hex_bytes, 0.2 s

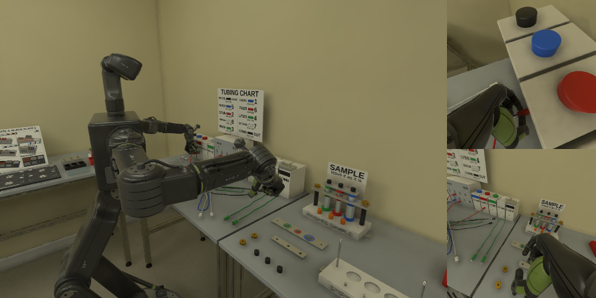R 113 375 735, -27 90 35, 78 0 62, 17, tips 17 25 106, 17 69 108, 7 44 74, -10 41 66, -21 39 60. L -198 549 1723, 54 84 -5, 59 -42 -69, 2, tips 17 -34 106, 18 -57 108, 7 -45 63, -10 -43 56, -22 -42 51. Base. Camera 1445, 0 28 96, 100 1 0

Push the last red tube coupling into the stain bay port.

800800800800800800D2980080080080080080080080080080080080080080080080A80280C800800800F0B8068698297F379881B800800800800800800800800800800800800
